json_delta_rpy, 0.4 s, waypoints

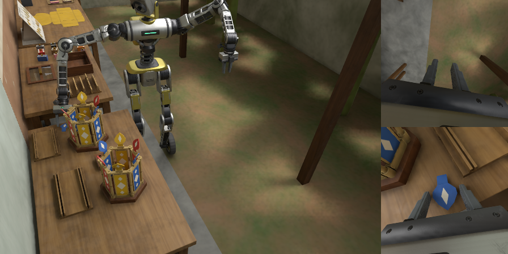R 294 -617 17, 64 -12 -76, -19 -98 0, 64. L 452 393 340, 1 0 -100, -7 100 0, 30. Base. Camera 1920 -434 1233, -72 30 -63, 34 94 5

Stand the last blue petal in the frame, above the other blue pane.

{"right": {"position": {"x": 0.1, "y": 0.0, "z": 0.0}, "grip": 0.51}}
